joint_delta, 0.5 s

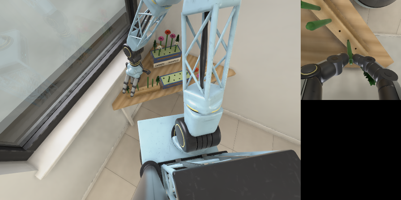R joints -3 27 24 128 -14 30 -108, 498 213 945, -6 5 -100, -82 57 8, 3, tips 0 -15 174, 30 118 163, 0 12 177, -30 118 162. Torso joints 538. Camera 0 194 1667, 42 -7 -90, -16 -99 0

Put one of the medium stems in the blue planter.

R577446507474557569489497t500528485i500485510m500459473r500485510
